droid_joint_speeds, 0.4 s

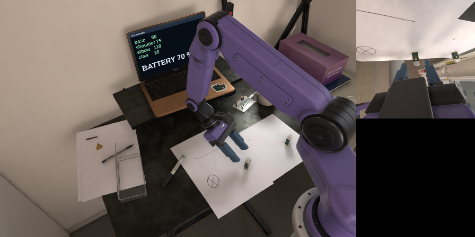R joints 24 -37 67 102 -10 58 -2, 324 -36 55, -67 -31 -68, 42 -91 0, 46. Camera -29 309 737, 63 -27 -73, -48 -87 -9

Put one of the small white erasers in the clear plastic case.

[0.04, -0.01, 0.15, 0.05, -0.03, -0.20, 0.04, 0.51]
